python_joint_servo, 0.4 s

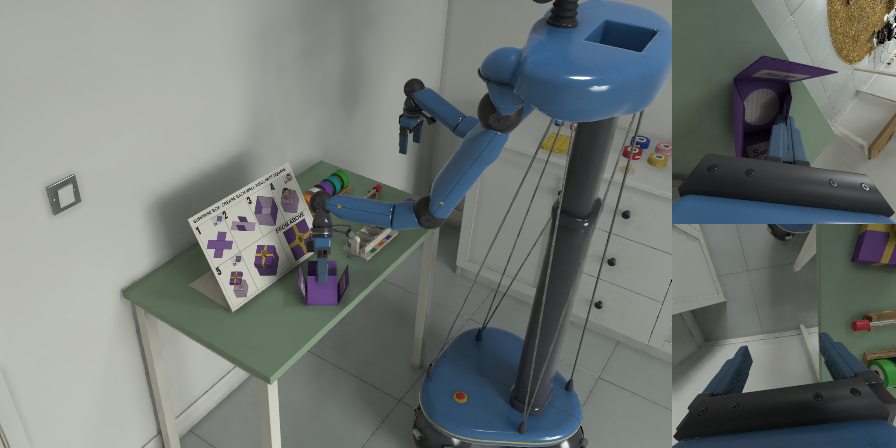R joints 7 24 85 0 -110 -7, 571 -276 142, 0 0 -100, 0 100 0, 94. L joints 19 18 74 -34 -101 12, 448 473 66, -33 46 -82, -48 67 57, 0. Torso joints 743. Base. Camera -446 1758 1356, 45 -68 -57, -83 -56 1
right.servo_j([0.122, 0.426, 1.491, 0.000, -1.918, -0.122])
right.gripper.move(0.094)
left.servo_j([0.338, 0.318, 1.294, -0.587, -1.759, 0.208])
left.gripper.move(0.000)
torso.move(0.743)
base.move(0.000, 0.000, 0.000)

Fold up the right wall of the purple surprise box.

right.servo_j([0.122, 0.426, 1.493, 0.000, -1.919, -0.122])
left.servo_j([0.301, 0.335, 1.228, -0.650, -1.752, 0.247])
